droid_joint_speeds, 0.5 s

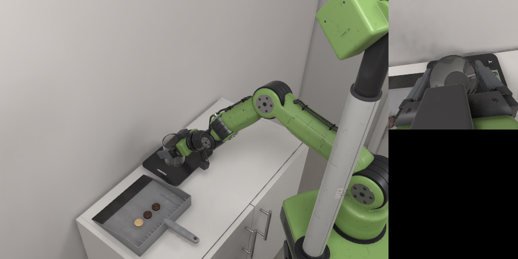R joints -39 68 16 83 8 -22 -10, 455 478 78, 53 58 -62, 74 -67 0, 94. Torso joints 255. Camera -602 514 1128, 73 -8 -68, -11 -99 0

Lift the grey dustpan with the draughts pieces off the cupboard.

[0.06, -0.28, 0.09, 0.34, 0.08, -0.04, 0.04, 0.00, 0.000]
